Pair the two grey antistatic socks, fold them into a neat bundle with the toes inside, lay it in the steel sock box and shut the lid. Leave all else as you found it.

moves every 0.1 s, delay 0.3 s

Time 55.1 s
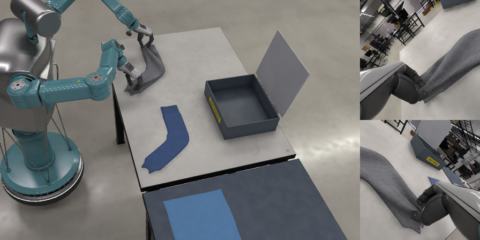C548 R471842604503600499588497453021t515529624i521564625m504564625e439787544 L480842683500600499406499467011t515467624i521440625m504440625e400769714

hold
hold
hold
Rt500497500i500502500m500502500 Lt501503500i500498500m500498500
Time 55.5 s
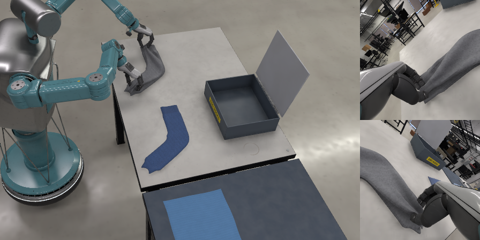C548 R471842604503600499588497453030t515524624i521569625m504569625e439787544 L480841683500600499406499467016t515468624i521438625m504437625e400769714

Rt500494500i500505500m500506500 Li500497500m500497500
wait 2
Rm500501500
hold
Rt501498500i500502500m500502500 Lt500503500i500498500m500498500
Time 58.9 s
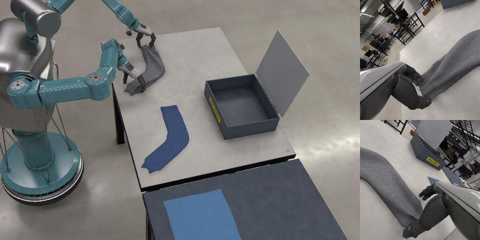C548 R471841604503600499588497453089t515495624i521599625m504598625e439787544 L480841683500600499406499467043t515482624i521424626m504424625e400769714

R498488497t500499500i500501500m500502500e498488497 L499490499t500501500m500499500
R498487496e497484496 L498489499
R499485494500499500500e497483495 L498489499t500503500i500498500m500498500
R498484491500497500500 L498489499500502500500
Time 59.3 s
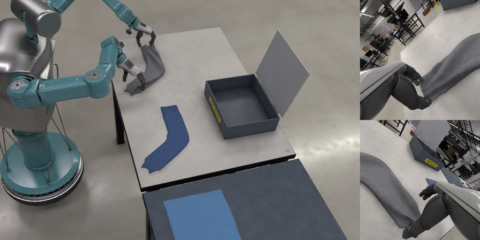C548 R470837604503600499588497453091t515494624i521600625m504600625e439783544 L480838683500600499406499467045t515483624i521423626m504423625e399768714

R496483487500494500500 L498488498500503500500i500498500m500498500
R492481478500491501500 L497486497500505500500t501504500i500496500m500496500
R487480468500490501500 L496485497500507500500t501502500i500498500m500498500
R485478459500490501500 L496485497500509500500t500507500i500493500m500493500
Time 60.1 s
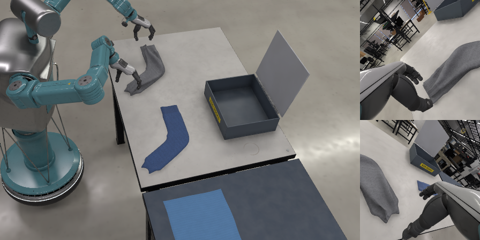C548 R464822586503600499595497469093t515493624i522601625m504601625e436772524 L478827681500600500402500479058t515489624i521417626m504417625e394765716

R488487455500491501500 L491483493500509500500t500502500i500498500m500498500
R489490459500492501500 L491484494500508500500t500507500i500493500m500493500
R490492460499494501500 L490484494500507500500t500503500i500498500m500498500
R492493462499494500500 L489485492500507500500t500508500i500493500m501493500e493501504
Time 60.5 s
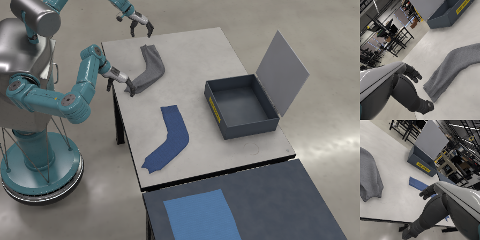C548 R458815565502600500599498484093t515493624i522601625m504601625e426771499 L474820678500600500400500491068t515494624i521411626m504411625e390764718

R493493464500494500500 L490485492500507500500t500503500i500498500m501498500e494501503
R495494468500495500500 L490486493500507501500t500507500i500493500m500492500e495500502
R496496471500496501500 L490487492500506501500t500503500i500497500m500497500
R496497473499496501500 L491488493500506500500t500508499i500492499m500492500
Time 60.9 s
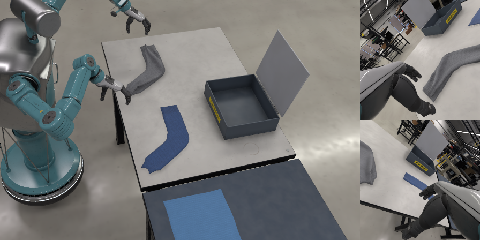C548 R454812549501600500600499494093t515493624i522601625m504601625e413775482 L470813675501600500400501502080t515501624i521406626m504406625e387763719

R496498474499496500500 L492490494500505500500t500503500i500497500m500497500
R497499477500496500500 L493491494500504500500t500506499i500494499m500493500
R499500482500497500500 L494492495500503500500
R500500490 L496495497
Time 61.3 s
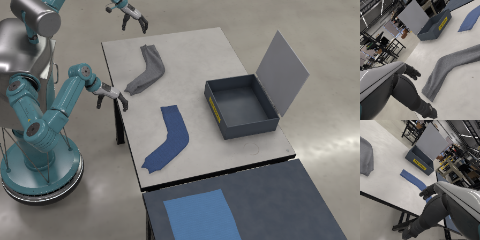C548 R452810536501600500600499500093t515493624i522601625m504601625e401780472 L466808672500600500401500511094t515507624i522398625m504399626e385763720

R500499497 L499498499500501500500
L500500500
R500500500
hold
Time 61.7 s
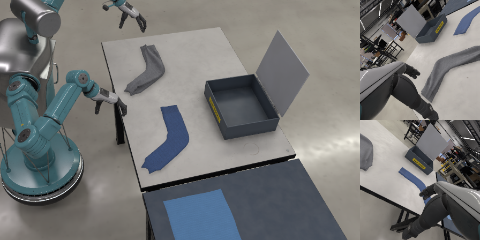C548 R452810530501600500600499504093t515493624i522601625m504601625e394783468 L464805671500600500401500515096t515511623i522395624m504394626e383762720

hold
L500500502
L500499506499498500500
L500498510499497499500
L499497513498496499500e491501504
L498497516498495499500e488501505
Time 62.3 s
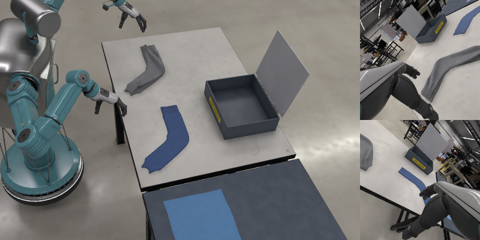C548 R452810530501600500600499504093t515493624i522601625m504601625e394783468 L464805671500600500401500515096t515512623i522395624m504394626e383763721

L498496519497495498500e487504506
L497496522496494497500e483507508
L496497525496493497500e481509509
L495498526495492498500e482511509
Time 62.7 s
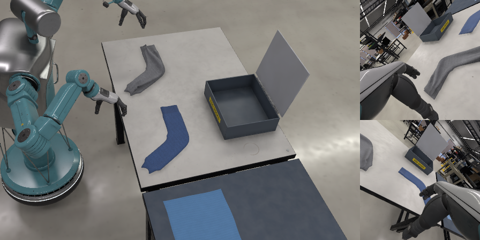C548 R452809530501600500600499504093t515493624i522601625m504601625e393783468 L464804677502600497400502509096t515512623i522395624m504394626e380763722

L495499526494492498500e481513509
L495500526492492497500e481516509
L495502524491492497500e482519509
L495504521490493497500e483523509
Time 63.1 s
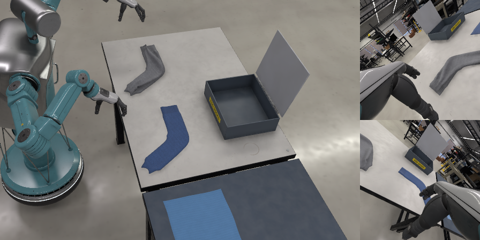C548 R452809530501600500600499504093t515493624i522601625m504601625e393783468 L462803687507599490400506498096t515512623i522395624m504394626e372767726

L496507518489494497500e485526508
L497509513488495496500e487530507
L499511507488496497500e492532506
L502514501487498498500e498534504
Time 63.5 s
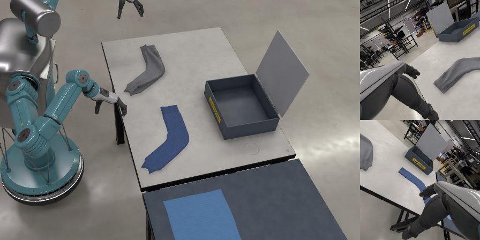C548 R452809530501600500600499504093t515493624i522601625m504601625e393783468 L460804695512597479401510487096t515512623i522395624m504394626e364776730

L505518495487499499500e502534502
Re499498500 L507521487487501499500
L510520477487503500500
L512515467488505500500
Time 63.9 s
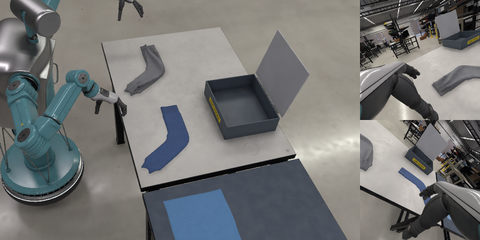C548 R452809530501600500600499504093t515493624i522601625m504601625e393783468 L460809698518590460403511480096t515512623i522395624m504394626e361789732

L515514457490507500500
L518511448491510500500
L516506440492512499500
L513500433495514498500
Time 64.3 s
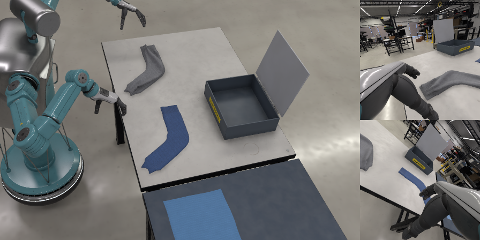C548 R451809530501600500600499504093t515493624i522601625m504601625e393783468 L465816686516582444402508483096t515512623i522394624m504394626e363784732

L509496427498516498500
L505493424500517498500
L500491423503517497500e542487474
L495491424506517496500
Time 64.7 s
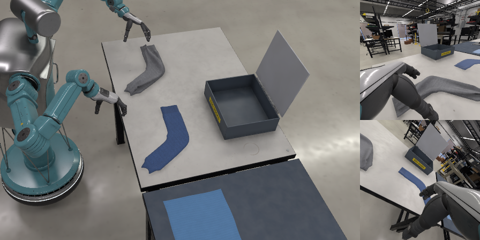C548 R452809530501600500600499504093t515493624i522601625m504601625e393783468 L471818661506576436400508500096t515512623i522394624m504394626e378770726

L490492428508517495500e536484466
L486493432511517494500
L484496439513516494500
L483499446515514493500
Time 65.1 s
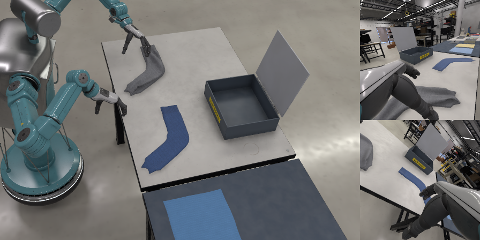C548 R452810530501600500600499504093t515493624i522601625m504601625e393783468 L470815630494580441404511525096t515512623i522394624m504394626e396763714

L483503455517512492500
L484506464518510491500
L490508473518508490500
L493508480518507490500
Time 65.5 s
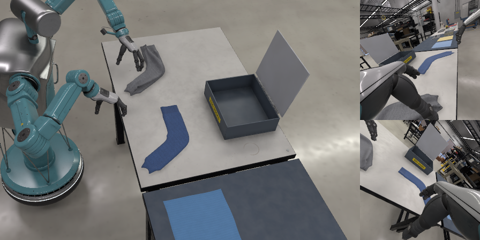C548 R452809530501600500600499504093t515493624i522601625m504601625e393783468 L463814606490592461413511548096t515512623i522394624m504394626e407753696

L496508486521505489500
Re493487499 L498504486525503489500
L499507486530502488500
Re495492498 L500511480530502490500
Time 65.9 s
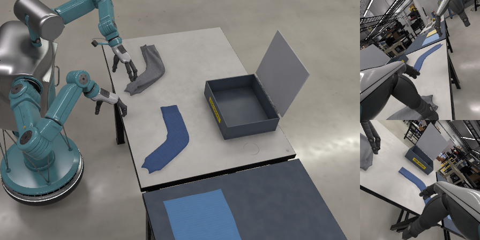C548 R452810530501600500600499504093t515493624i522601625m504601625e395786468 L459819598501598480422513561096t515512623i522394624m504394626e423778694

L502509474530501492500
Re499494498 L502504475534500489500
Re499495498 L502504473533498490500e466430499
L506501473533497490500e482457499
